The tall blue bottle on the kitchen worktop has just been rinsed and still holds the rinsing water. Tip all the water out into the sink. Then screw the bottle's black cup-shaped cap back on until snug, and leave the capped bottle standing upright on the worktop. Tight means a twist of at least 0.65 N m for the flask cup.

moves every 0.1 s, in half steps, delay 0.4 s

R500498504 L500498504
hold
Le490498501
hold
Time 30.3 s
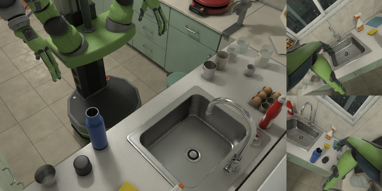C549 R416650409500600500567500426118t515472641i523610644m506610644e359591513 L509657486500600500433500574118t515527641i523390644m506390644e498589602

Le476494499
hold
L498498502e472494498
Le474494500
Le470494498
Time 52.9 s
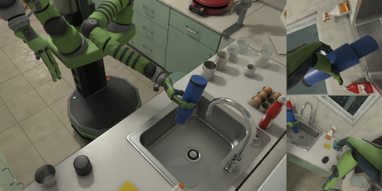C549 R416650409500600500567500426118t515472641i523610644m506610644e358592514 L560719431596519477518525595077t515504646i524413644m506412644e435683517

hold
hold
hold
hold
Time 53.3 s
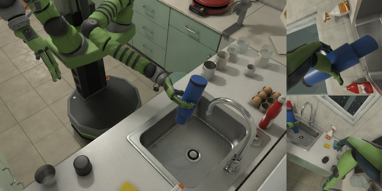C549 R416650409500600500567500426118t515472641i523610644m506610644e358592514 L560719431596519477518525595077t516505646i524413644m506412644e435683517

hold
hold
hold
hold
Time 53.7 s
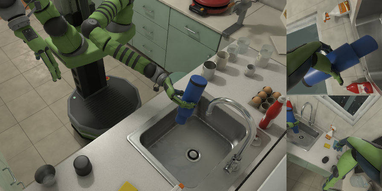C549 R416650409500600500567500426118t515472641i523610644m506610644e358592514 L560719431596519477518525595077t516505645i524413644m506412644e435683517

hold
hold
hold
L498498502498500502500
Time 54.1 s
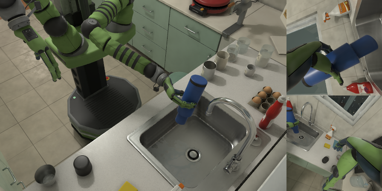C549 R416650409500600500567500426118t515472641i523610644m506610644e358592514 L560719431596519477518525595077t516505645i524413644m506412644e435683517

L498498502494500504500
L500498502491500511500
L500498502485500517500
L502498502479500523500
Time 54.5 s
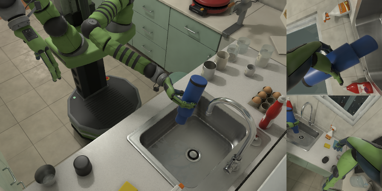C549 R416650409500600500567500426118t515472641i523610644m506610644e358592514 L560719431596519477518525595077t516505645i524413644m506412644e435683517

L500498502474500530500
L500498502470500534500
L498496502468500538500
L500496502466500538500
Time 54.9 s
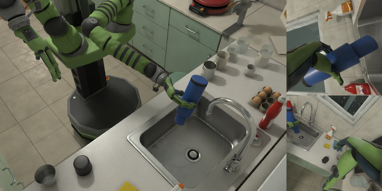C549 R416650409500600500567500426118t515472641i523610644m506610644e358592514 L559720431594524476516532593077t516505645i524413644m506412644e437680517

L500496502464500540500t500472504
L500498502464500540500
L500498502464500540500
L498498502466500540500
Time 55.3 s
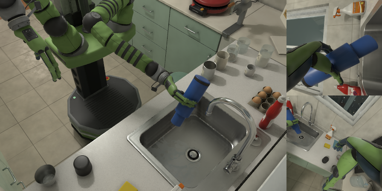C549 R416650409500600500567500426118t515472641i523610644m506610644e358592514 L559720430588537471508550587077t516505645i524413644m506412644e441671516

L498498502466500540500e536454502
L498496502464500540500
L498496502464500538500
L498496502464500538500
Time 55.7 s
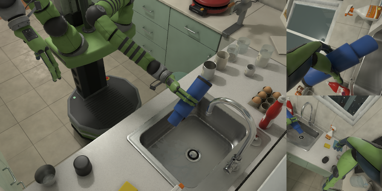C549 R416650409500600500567500426118t515472641i523610644m506610644e358592514 L558721430579549463495565575076t515504646i524413644m506412644e446662516

L498498502464500538500
L496496500464500540500
L498498502464500540500
L498496502466500540500
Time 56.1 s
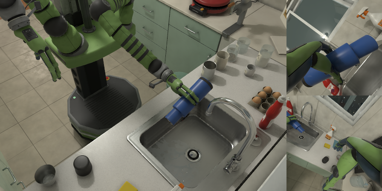C549 R416650409500600500567500426118t515472641i523610644m506610644e358592514 L558722429567557452480576562076t515504646i524413644m506412644e452655517

L500494502466500540500
L498494502466500540500
L498494502466500538500e544478505
L498496502476500527500
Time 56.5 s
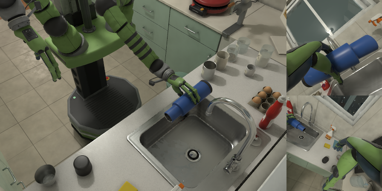C549 R416650409500600500567500426118t515472641i523610644m506610644e358592514 L557722428554560441462580547076t515504646i524413644m506413644e460649517

hold
hold
hold
hold
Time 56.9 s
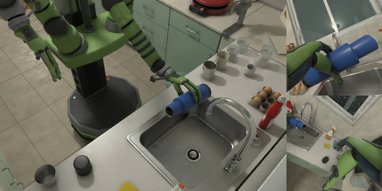C549 R416650410500600500567500426118t515472641i523610644m506610644e358592514 L556722427542559431446578533076t515504646i524414644m506413644e467645518

hold
L498496504489500511500
L498496502477500523500
L494496500468502534500
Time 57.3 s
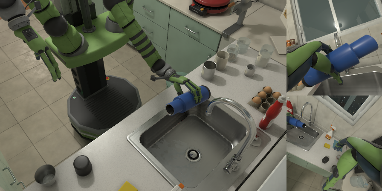C549 R416650409500600500567500426118t515472641i523610644m506610644e358592514 L555722427541558430444577531076t514504646i524414644m506412644e468645519

L492496496466502538500
L488494493466504540500
L483494491466504540500
L481494491464504540500t503473503i497527495m500514497e536494504
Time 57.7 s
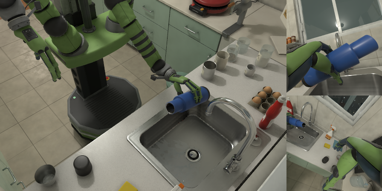C549 R416650409500600500567500426118t515472641i523610644m506610644e358592514 L555722427535555425437574525076t514504646i524414644m506412644e471643519

L475496489464504540500
L473496486466504540500
L469494484466506540500
L465496482468506540500
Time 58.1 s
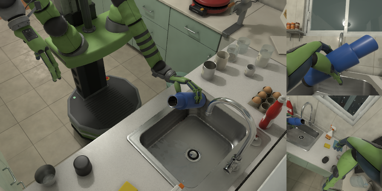C549 R416650409500600500567500426118t515472641i523610644m506610644e358592514 L552721425522547414422562513076t514504646i523413644m506412644e478641520

L459496480468508540500
L455494479468508540500
L449494477470508540500
L445492477472508538500
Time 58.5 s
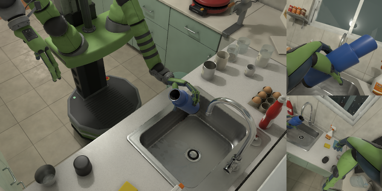C549 R416650409500600500567500426118t515472641i523610644m506610644e358591514 L547720421511534407411545505076t515504646i522413644m506413644e483641521

L438494476474510536500e504506498
R500500500 L432494474478510531500
R502504496500498500500 L428494472480512527500
R505510488500496500500 L422494471483512523500
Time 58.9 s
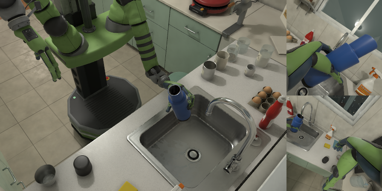C549 R416650409500600500567500426118t515472641i523610644m506610644e358591514 L538719417501519402403525503076t515504646i522413644m506413644e487641521

R509516481500492500500t500501500 L418494471487512521500
R512524471500490500500i500499500m500499500 L412496471489512517500
R516534461498486500500t500501501 L406496472493514514500e469508492
R519544453498484500500i500499500m500499500 L402498472495514510500
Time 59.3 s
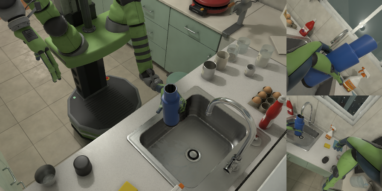C549 R417650408500600500568500426118t515472641i523610644m506610644e359591513 L527718413494507400401509507076t515504646i522413644m505413644e486642520

R523552445498482500500i500498500m500498500 L402500474496514506500t501473503
R524562438500478500500t500499500 L400500476498514504500
R526572432500476500500i500498500m500498500 L400502476498514502500
R524580430500472500500t500501501 L402504476500516500500
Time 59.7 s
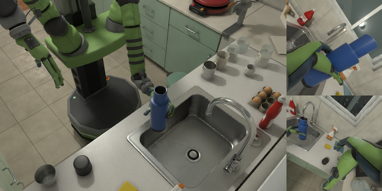C549 R419655403500600500572500431118t515476642i523609644m506610644e361592506 L512717408486501401401501514076t515504646i522413644m505413644e482643519

R524584432498472500500t500502501i500498500m500498500 L405506478500516500500e459518490
R526588436498472498500 L409506479500514498500
R527590440498472498500t500502501i500498500m500498500 L411508481500514500500
R527592444500470498500t500504501i500497500 L415510481500514500500
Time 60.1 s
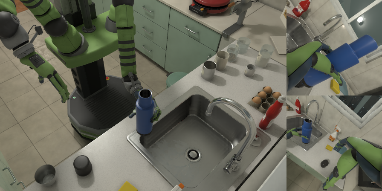C549 R423666392500600500581500441118t515475642i523607644m506607644e367595492 L496718403479500402402499521077t514505646i522413644m505413644e477645518

R525594446500470500500t500502500i500498500m500498500 L417510481500514500500
R525594450500470500500t500505502i500496501m500498500 L423516485500514500500
R523596455498472500500t500509503i500494501m500495500 L427518486500514500500
R524598459498472500500t500506502i500496500m500497500 L433518490500512500500
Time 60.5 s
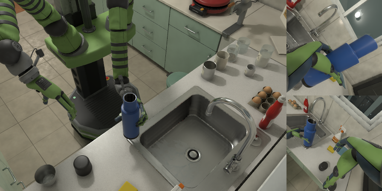C549 R427681382500600500589500454113t515477643i523604644m506605644e373602478 L481720400471500404404500529077t514505646i522413644m505412644e471647517

R522602465498472500500t499499499i500500499 L439520492500512500500
R518606469500470500500t499494497i500503499 L447518491500510498500e475528491
R519604475500470498500t500496498i500502500 L453518493500510500500e479528491
R515600479500472500500 L459518492500510500500e482526493
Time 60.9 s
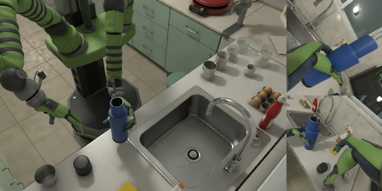C549 R430696373500600500595500469099t516486646i523598644m506601644e377612464 L469723397464500407407499536077t514505646i522413644m505412644e467651516

R515592483500476500500i500499500 L466516496500508500500
R513584489498478500500m500499500 L472516498500508500500
R512576491498480500500i500501500m500499500 L476514497
R510566495498482500500t500504501i500498500m500498500 L480512499500506500500
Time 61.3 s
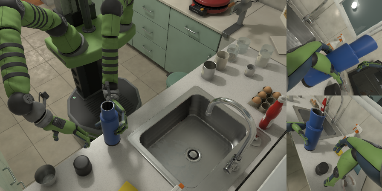C549 R433713368500600500599500485105t515481643i523601644m506601644e379623453 L461726396459500409409499541077t514505646i522413644m505412644e464655515

R508556496500486500500t500501500i500499500m500499500 L482510499
R506546498500488500500t500503500i500497500m500499500 L486508501500504498500
R506536500500490500500t500498499i501500500 L490506501500504498500
R504524500t500499499i500501500 L494502500
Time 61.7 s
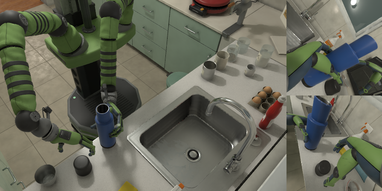C549 R435726366500600500600500497103t515482643i523600644m506600644e381633446 L456729395456500410410499544077t514505646i522413644m505412644e463658514

R504514502i500501500 L496500502
R502506502500498500500 L498498502
hold
hold
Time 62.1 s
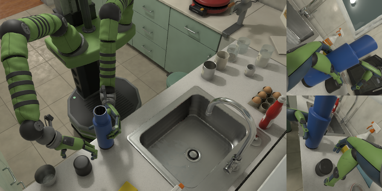C549 R436733366500600500600500503102t515483643i523599644m506599644e382638443 L454731395454501411411500546077t514505646i522413644m505412644e462660514

hold
hold
hold
R500494506
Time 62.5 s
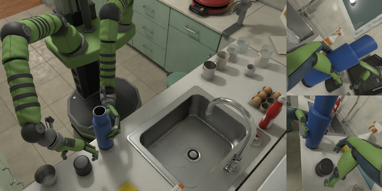C549 R436734365500600500600500504102t515483643i523599644m506599644e382639442 L454731394454501411411500546077t514505646i522413644m505412644e462660513

hold
hold
hold
R500496504
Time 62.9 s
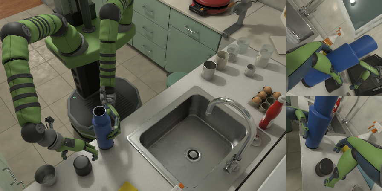C549 R436734365500600500600500504102t515483643i523599644m506599644e382639442 L454731394454501411411500546077t514505646i522413644m505412644e462660513

Lt503472504i499527495
hold
hold
R498502504
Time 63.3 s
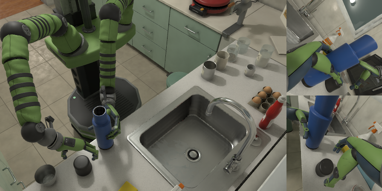C549 R436734366500600500600500504102t515483643i523599644m506599644e382639442 L454731394454501411411500546077t514505646i522413644m505412644e462660513

R498508504t500501500i500499500m500499500 L500498502
R498522504 L500500502
R500534504t500502500i500498500m500498500 L502504504
R500546502 L502506504
